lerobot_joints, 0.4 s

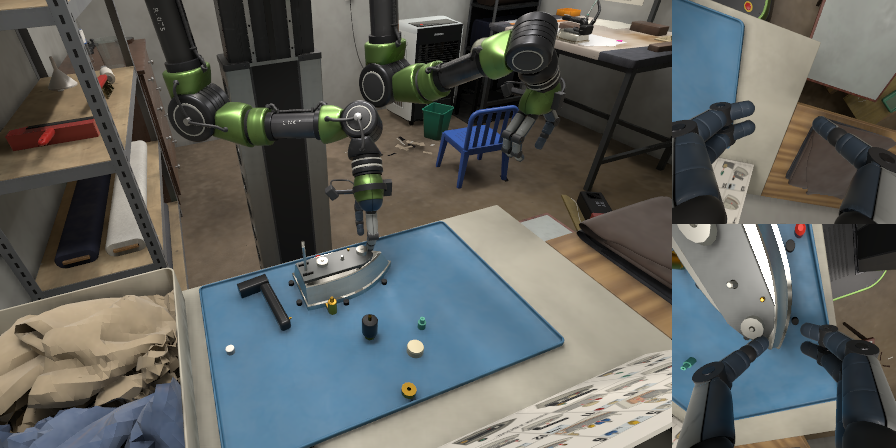R joints -56 -2 97 -38 -81 -108, 352 67 882, 0 0 -100, -97 25 0, 35, tips 0 -26 145, 12 26 146, -12 26 146. L joints 23 -3 121 -41 -105 -117, 380 423 1018, 0 0 -100, -20 98 0, 60, tips 0 39 137, 12 -38 138, -12 -38 138. Torso joints 749. Base. Camera 975 -220 1419, -76 27 -59, 36 93 -4
{"right_j1.pos": -56.4, "right_j2.pos": -2.5, "right_j3.pos": 97.2, "right_j4.pos": -38.1, "right_j5.pos": -81.4, "right_j6.pos": -107.9, "right_grip.pos": 27, "right_thumb_x.pos": 0.0, "right_thumb_y.pos": -25.7, "right_thumb_z.pos": 145.2, "right_index_x.pos": 11.5, "right_index_y.pos": 26.2, "right_index_z.pos": 146.1, "right_middle_x.pos": -11.5, "right_middle_y.pos": 25.7, "right_middle_z.pos": 146.4, "left_j1.pos": 22.7, "left_j2.pos": -2.7, "left_j3.pos": 120.8, "left_j4.pos": -40.6, "left_j5.pos": -104.6, "left_j6.pos": -116.5, "left_grip.pos": 47, "left_thumb_x.pos": 0.0, "left_thumb_y.pos": 39.1, "left_thumb_z.pos": 136.7, "left_index_x.pos": 11.5, "left_index_y.pos": -37.9, "left_index_z.pos": 138.0, "left_middle_x.pos": -11.5, "left_middle_y.pos": -37.9, "left_middle_z.pos": 138.0, "t1.pos": 748.9, "forward.pos": 0.0, "left.pos": 0.0, "turn_left.pos": 0.0}

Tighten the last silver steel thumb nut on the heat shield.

{"right_j1.pos": -54.1, "right_j2.pos": -2.6, "right_j3.pos": 97.3, "right_j4.pos": -37.8, "right_j5.pos": -80.1, "right_j6.pos": -109.6, "right_grip.pos": 33, "right_thumb_x.pos": 0.0, "right_thumb_y.pos": -32.7, "right_thumb_z.pos": 146.2, "right_index_x.pos": 11.5, "right_index_y.pos": 26.3, "right_index_z.pos": 146.1, "right_middle_x.pos": -11.5, "right_middle_y.pos": 25.8, "right_middle_z.pos": 146.3, "left_j1.pos": 22.5, "left_j2.pos": -2.7, "left_j3.pos": 120.8, "left_j4.pos": -40.7, "left_j5.pos": -104.7, "left_j6.pos": -116.4, "left_grip.pos": 47, "left_thumb_x.pos": 0.0, "left_thumb_y.pos": 39.2, "left_thumb_z.pos": 136.8, "left_index_x.pos": 11.5, "left_index_y.pos": -37.3, "left_index_z.pos": 137.6, "left_middle_x.pos": -11.5, "left_middle_y.pos": -37.3, "left_middle_z.pos": 137.7, "t1.pos": 749.0, "forward.pos": 0.0, "left.pos": -0.1, "turn_left.pos": 0.0}
